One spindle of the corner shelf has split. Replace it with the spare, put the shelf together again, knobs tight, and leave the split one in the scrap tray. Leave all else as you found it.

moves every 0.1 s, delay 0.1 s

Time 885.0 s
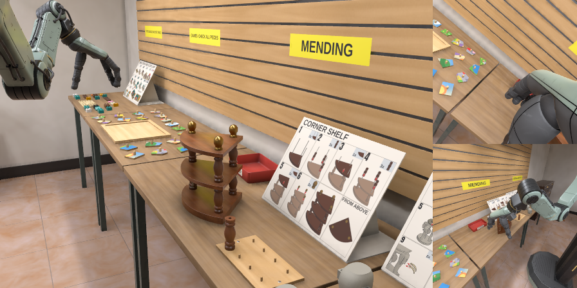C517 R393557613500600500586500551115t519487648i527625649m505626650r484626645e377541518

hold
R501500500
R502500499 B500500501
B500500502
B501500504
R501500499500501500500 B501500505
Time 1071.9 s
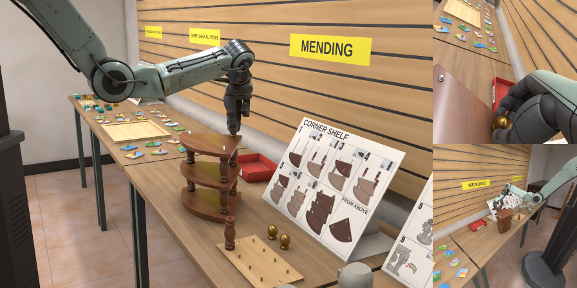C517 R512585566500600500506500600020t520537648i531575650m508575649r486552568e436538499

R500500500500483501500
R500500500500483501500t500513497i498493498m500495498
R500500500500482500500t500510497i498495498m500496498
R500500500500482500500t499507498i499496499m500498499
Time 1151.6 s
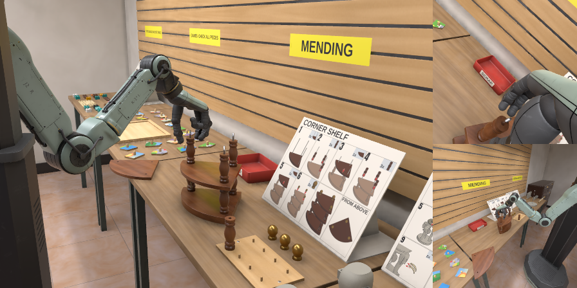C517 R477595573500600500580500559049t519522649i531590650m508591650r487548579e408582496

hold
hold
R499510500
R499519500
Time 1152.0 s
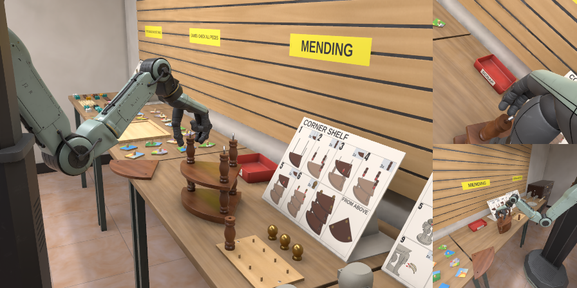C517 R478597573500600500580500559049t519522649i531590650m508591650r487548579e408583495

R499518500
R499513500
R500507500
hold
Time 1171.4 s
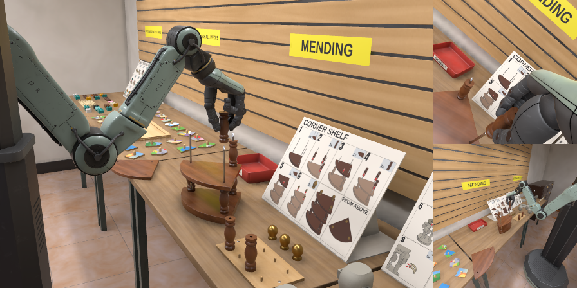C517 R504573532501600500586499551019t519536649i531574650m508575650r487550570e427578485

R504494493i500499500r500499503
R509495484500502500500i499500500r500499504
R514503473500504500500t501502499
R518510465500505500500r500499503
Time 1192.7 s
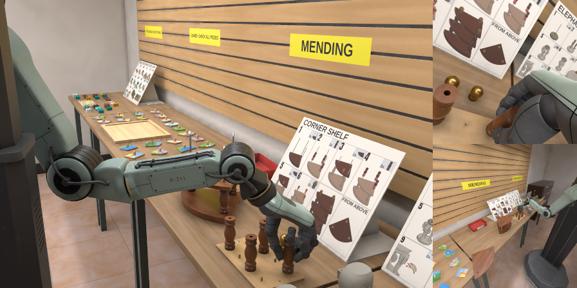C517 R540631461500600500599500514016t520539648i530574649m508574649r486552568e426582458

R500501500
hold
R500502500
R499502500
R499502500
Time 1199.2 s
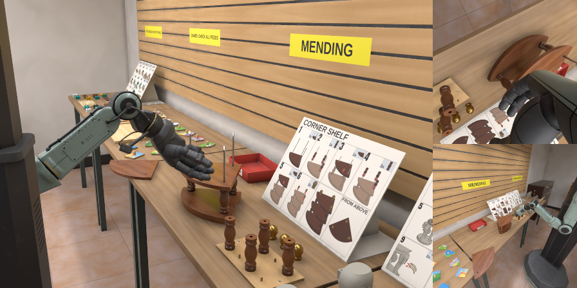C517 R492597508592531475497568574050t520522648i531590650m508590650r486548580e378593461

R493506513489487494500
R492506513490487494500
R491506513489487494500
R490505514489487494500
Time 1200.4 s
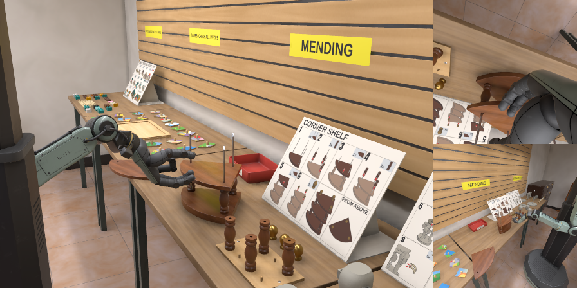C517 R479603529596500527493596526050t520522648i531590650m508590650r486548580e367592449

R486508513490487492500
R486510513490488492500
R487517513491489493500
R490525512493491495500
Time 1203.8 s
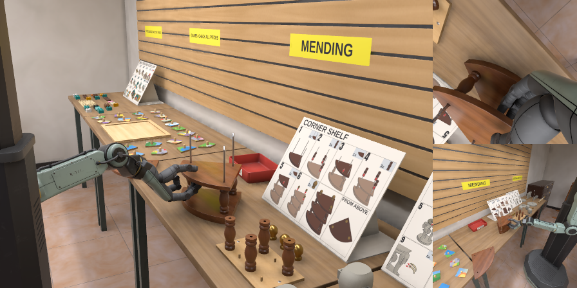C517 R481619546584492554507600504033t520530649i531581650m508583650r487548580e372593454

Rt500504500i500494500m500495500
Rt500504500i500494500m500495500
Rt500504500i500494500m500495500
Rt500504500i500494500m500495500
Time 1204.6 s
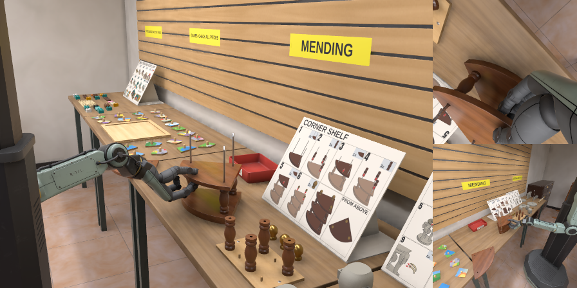C517 R481619546584492554507600504012t519539649i531568651m508570650r487548580e372593454

Rm500495500
Rt501512497i498491497m500496498r500500499
Rt503532489i496482494m499488493r500500497
Rt506548477i494474489m498480487r500500496
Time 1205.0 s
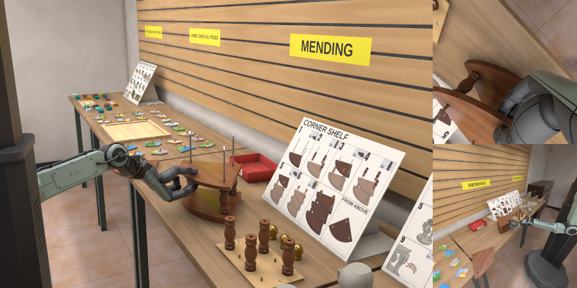C517 R481619546584492554506600504009t519539648i531567650m508566650r487548580e372593453

Rt508552471i493471486m498477485
Ri493470485m498477485r500500497
Rm497477486r500500497
R500498501t507551471r500500497
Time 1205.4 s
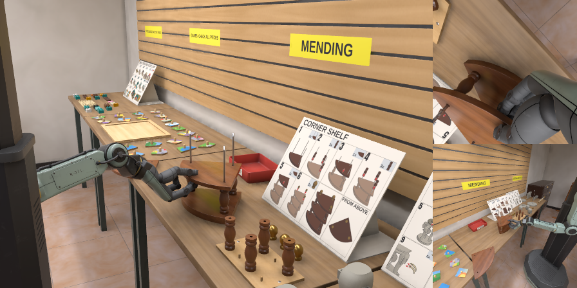C517 R481619546584493554506600504005t520542648i532566651m508566649r487548575e372593454

R499496501r500501497
R500493501r500501497
R500492500
R500490500r500501497
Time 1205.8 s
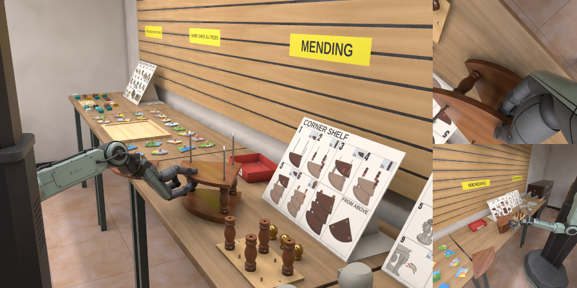C517 R481618546584493554506600504005t519542648i531565651m509566649r487549571e372593454

R500490500
R500491500
R500491501r500501498
R500492501
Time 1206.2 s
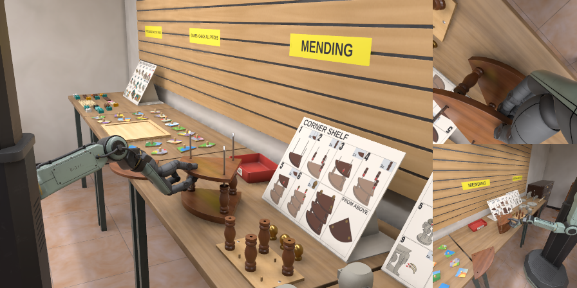C517 R481614546584493554506600504005t519542648i531565651m509566649r487550569e372593454

R500494501
hold
hold
hold
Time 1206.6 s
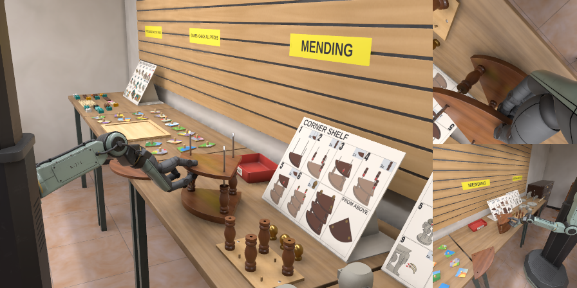C517 R481612546584493554506600504005t519542648i531565651m509566649r487551567e373593454

R500496501
R499493501
R500490500
R500488500
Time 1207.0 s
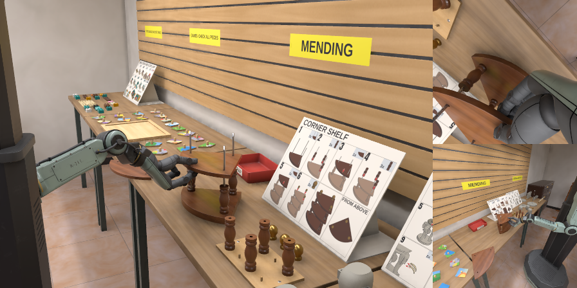C517 R481610546584493554506600504005t519542648i531565651m509566649r487551567e373593454

R500486500
R500487500
R500486500
R500486500
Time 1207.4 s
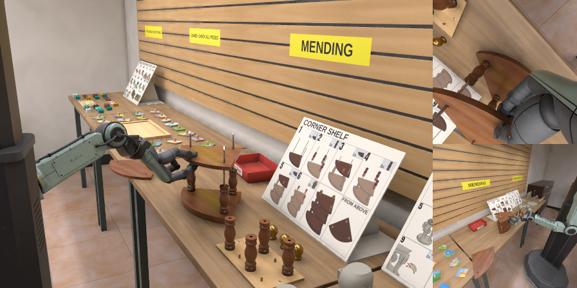C517 R481604546584493554506600504005t519542648i531565651m509566649r487551567e373593455

R500486500
R499487500
R500487501
R500487501
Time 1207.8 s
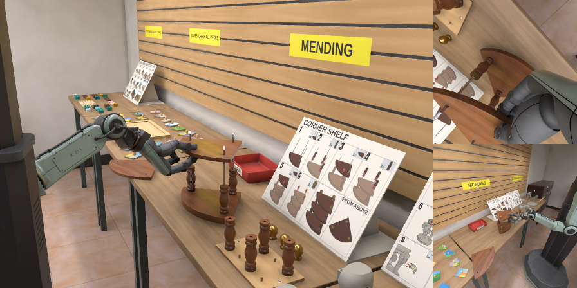C517 R481598546584493554506600504005t519542648i531565651m509566649r487551567e374593455

R500486500
R499486500
R499486501
R500486501
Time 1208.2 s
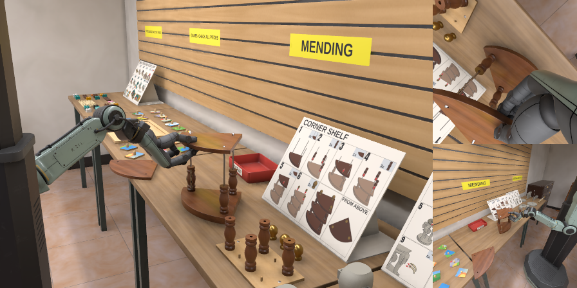C517 R481592546584493554506600504005t519541648i531565651m509566649r487551567e375593457

R500487500
R499487500
R499490500
R500493500t510551471i493472486m497475485r500501500
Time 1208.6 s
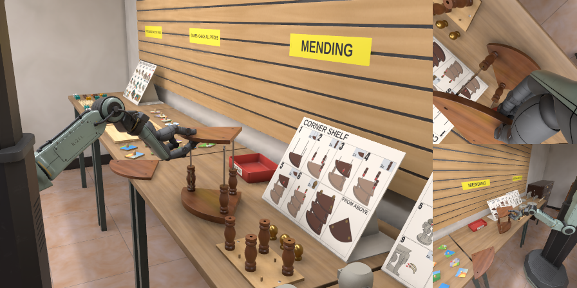C517 R481587546584493554506600504005t518541648i531565651m509566649r487551567e376593458

R500496500
hold
hold
R500496500502500500500
R499493500
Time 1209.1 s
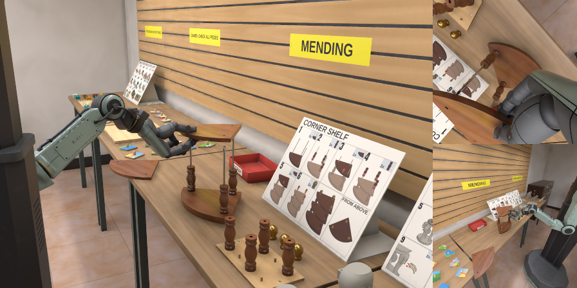C517 R481586546584493554506600504005t519541648i531565651m509566649r487552567e377593459

R496492503502500500500
R490492508502499501500
R482494513502498501500
R477496516502498500500
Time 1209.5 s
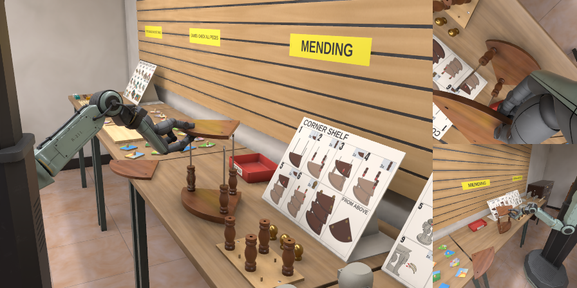C517 R479583548584493554505600507005t519541648i531565651m509566649r487552567e377593459

R475498517501498500500
R475500518500497500500
R476500518501496500500
R476499517501496500500
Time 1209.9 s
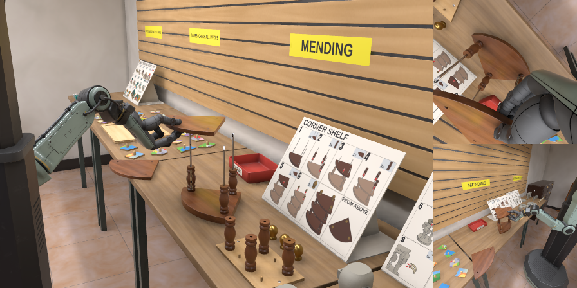C517 R468582555582493557504600508005t519541648i531565651m509566649r487552567e377593459

R475499516501496499500
R474500517501497500500
R474500517500497500500
R474500517500496500500
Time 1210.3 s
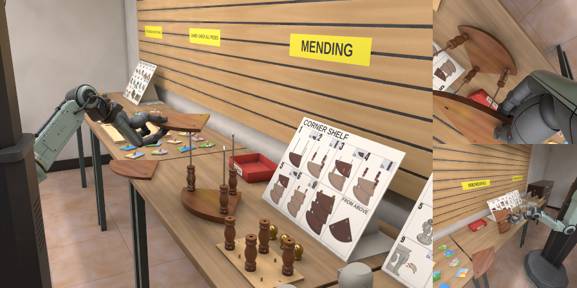C517 R456582563579492561503600509005t519541648i531565651m509566649r487552567e378593458

R474500518501496500500
R474501519501497500500
R474502518501496500500
R475504517501496500500
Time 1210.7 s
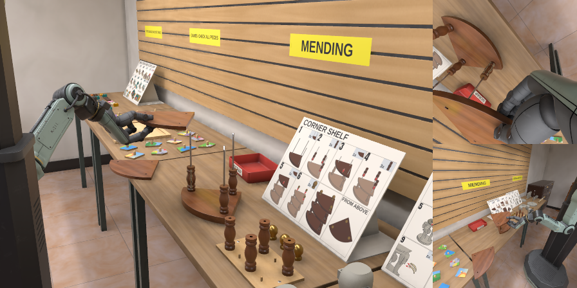C517 R444582571576492564502600509005t519541648i531565651m509566649r487552567e378593460

R478511512500496500500
R482520507500496500500
R488526500
R494529496501498500500
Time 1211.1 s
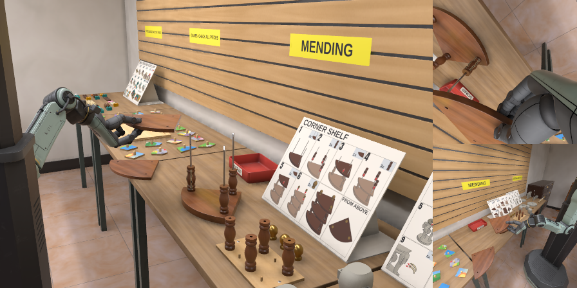C517 R434588577572493569501600509005t519541648i531565651m509566649r487552567e378593459

R497530495501498500500
R498530497
R499531498
R499531500500499500500
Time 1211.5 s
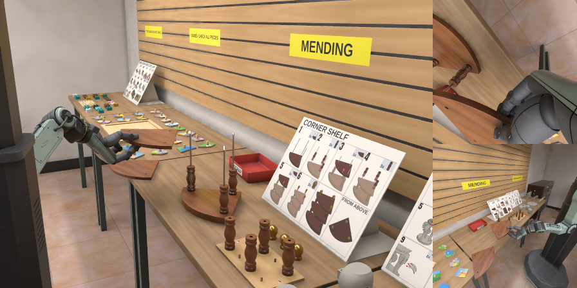C517 R432601575571492570501599510005t519541648i531565651m509566649r487552567e378593453

R500531500
R500531500
R500531499
R500531500
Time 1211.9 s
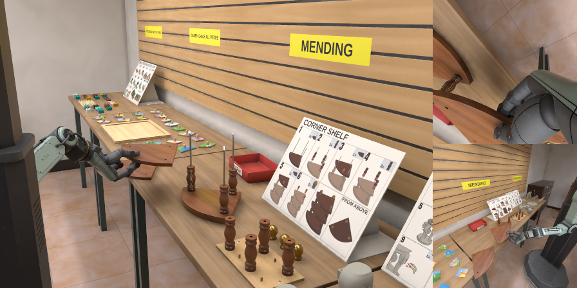C517 R432615576571492570501599510005t519541648i531565651m509566649r487552567e377593451

R500531500
R500531500
R500531500
R500530500
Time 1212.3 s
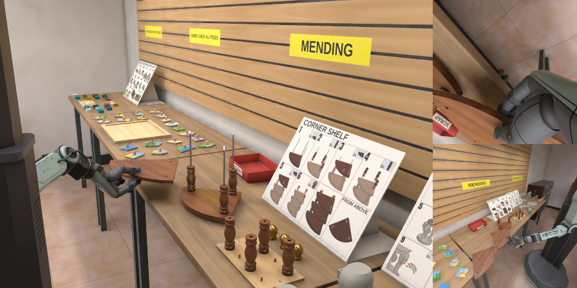C517 R432630576571492570501599510005t519541648i531565651m509566649r487552567e378593452

R500524500
R500516500
R500508500t511551471i492471485
R500502499
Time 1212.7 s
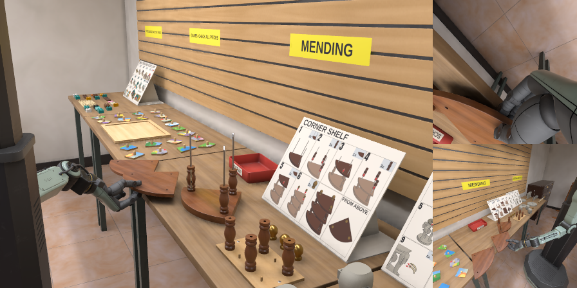C517 R432641576571492570501599510005t519541648i531565651m509566649r487552567e378593454

hold
hold
R500501500
R500502500
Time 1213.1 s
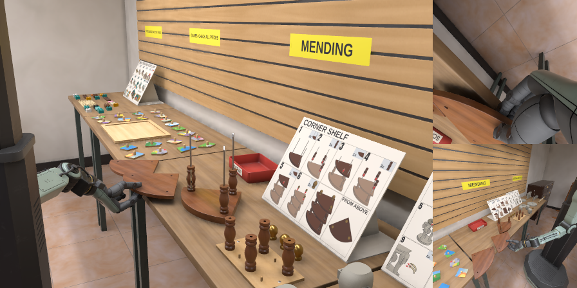C517 R432641576571492570501599510005t520541649i532565651m509566649r487552567e378593454

R500503499
R501504499500500499500
R501505499
R500504499
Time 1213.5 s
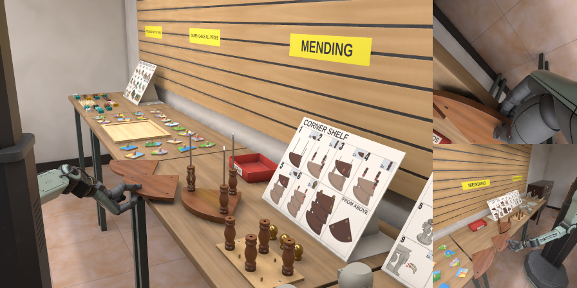C517 R433643575571492570501600510005t520541649i532565651m509566649r487552567e378593454

R500505498
R500505498
R500504499
R500503500
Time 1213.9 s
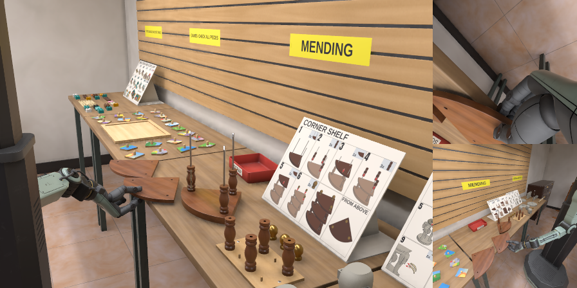C517 R433645575571492570501600510005t520541649i532564651m509566649r487552567e378593454

hold
hold
R500500500499500500500t507540481i493478490m498481489
Rt502515496i498492497m499493497
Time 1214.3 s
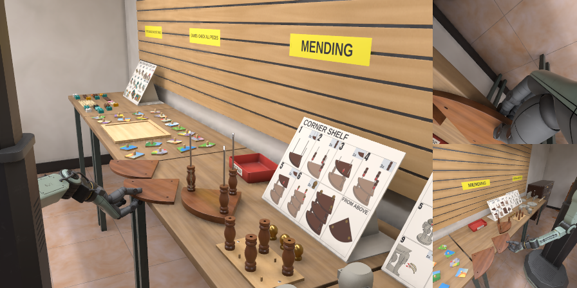C517 R433646575571492570501600510005t520541649i532564651m509566649r487552567e378593455

Rt499500500i499500500m501500500
Rt499500500i499501500m502501500
Rt499500499i499501500m501501500
Ri499501500m500501500
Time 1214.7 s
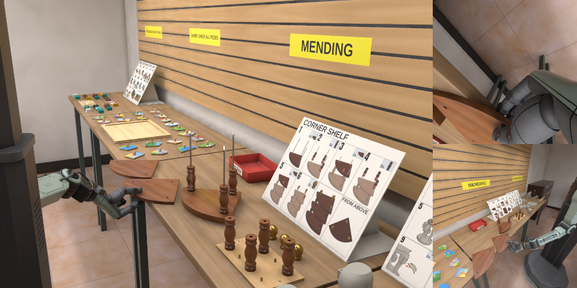C517 R432646575571493570501600509009t520538649i533566651m509567650r487552567e378593455

Rt500499499i499503499m500503499
Rt500496499i500509499m500507499r500498504
Rt500493500i501516499m500510500r500497507
Rt500492500i499513500m500511501r500497508
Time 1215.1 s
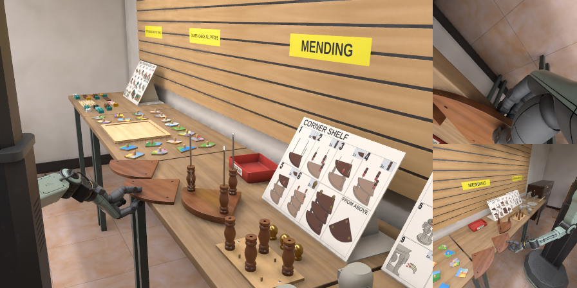C517 R433646575571493570501600509014t520537648i532569650m509571649r487552568e378593455

Rt500492501i498510500m500510501r500499507
Rt500494500i498505500m499507500r500499505
Rt500498500r500500504
hold
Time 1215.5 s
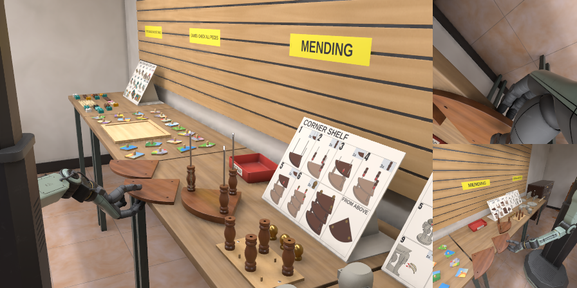C517 R433646575571493570501600509038t520527649i531584650m509584650r487549577e378593455

hold
hold
R491499491
R482499482
R479499479
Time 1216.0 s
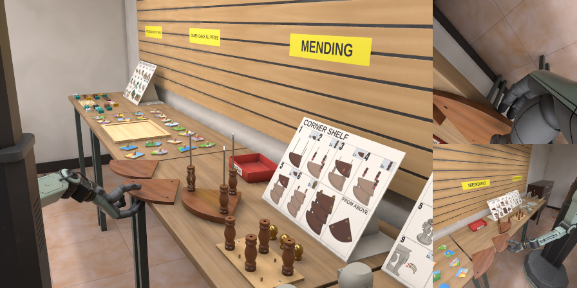C517 R431646573571493570501600509039t520527648i531585650m508585650r487549580e378593453

R481497482
R490490491
R499485500501500499500
R502489502
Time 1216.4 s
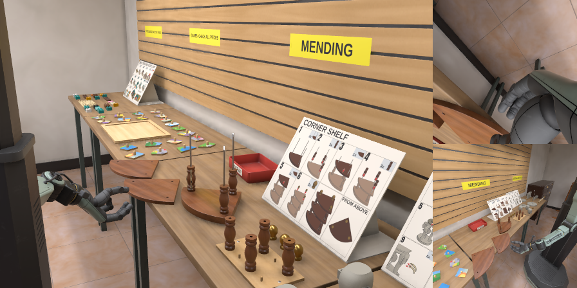C517 R424644566571493570501600509039t520527648i531585650m508585650r487549580e379592445

hold
R500499500
hold
R500497500t500498500i500502500m500502500
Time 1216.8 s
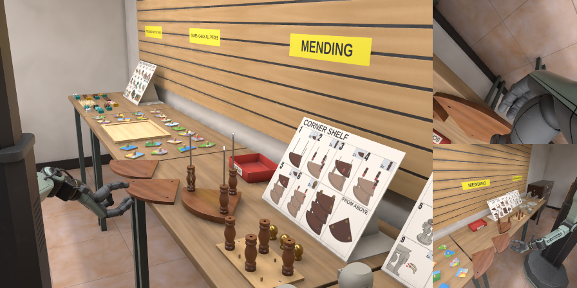C517 R424641566571492570502600509039t520527648i531585650m508585650r487549580e378592444

R503482501501501501500t500495500i500505500m500505500
R506467501502503503500t500495500
R509468500505507506500
R511478499508511508500
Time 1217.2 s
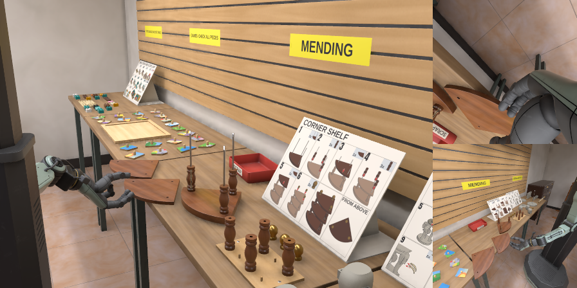C517 R426632566573493568499599512048t519523648i531590650m508590650r487549580e378591443

R512485500509512509500
R512488500509512509500
R512490499509513509500
R512491499510513509500
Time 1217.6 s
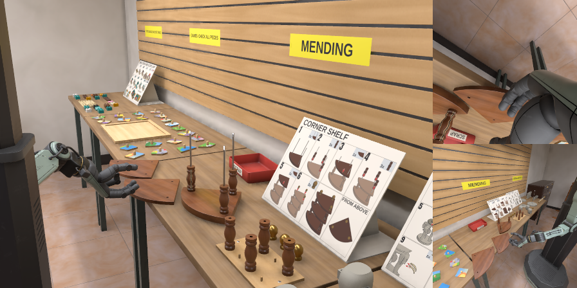C517 R432625565585497552488596526049t519522648i531590650m508590650r487549580e378592446

R511493499510512510500
R511494498509512510500
R510493498510512509500
R509493498510512509500
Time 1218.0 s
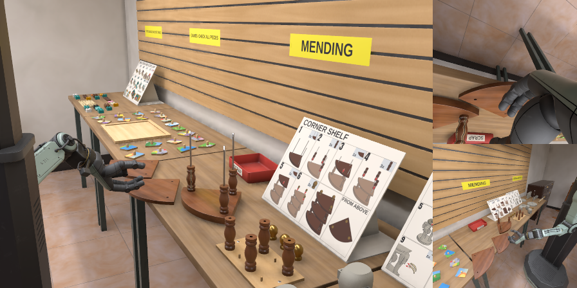C517 R437622564594504535480588543049t519522648i531590650m508590650r487549580e377592450

R509494498510512509500
R509495498509512509500
R509495498510512509500
R508495499510513508500
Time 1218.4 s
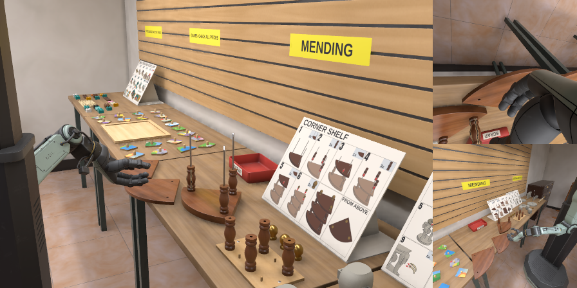C517 R441620562597514519478577559049t519522648i531590650m508590650r487549580e377593453

R508495499510513508500
R508495499510512508500
R507495499510512508500
R506495499510512509500
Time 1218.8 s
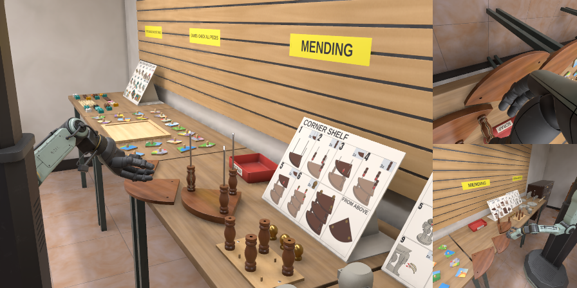C517 R445619561597525503482564575049t519522648i531590650m508590650r487549580e378593457

R507494499510512509500
R507493499510512508500
R507494499511512508500
R507495499511512508500
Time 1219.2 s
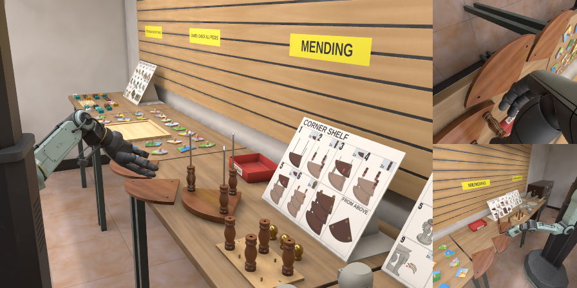C517 R448617560592538490489549586049t519522648i531590650m508590650r487549580e379593461

R506496499510512508500
R506496499510512508500
R506497499511512507500
R506498499511512507500
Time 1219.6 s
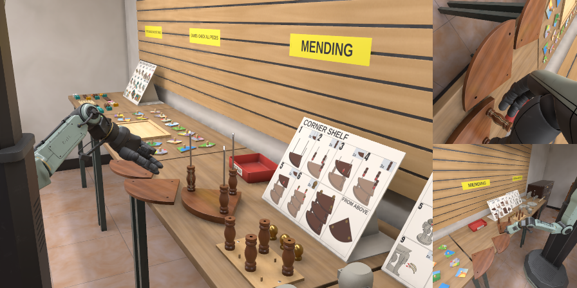C517 R450615559583552481501534594049t519522648i531590650m508590650r487549580e380593464

R506498499510512507500
R505498499510512508500
R505499499511512508500
R506499499511513507500
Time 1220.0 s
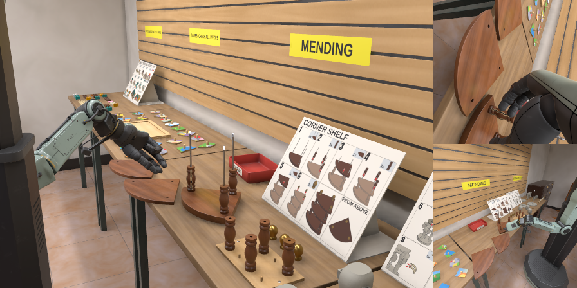C517 R452615559572565475516519597049t519522648i531590650m508590650r487549580e381593466

R505500499511513507500
R505501498511512507500
R506501498510512506500
R506501499510513506500
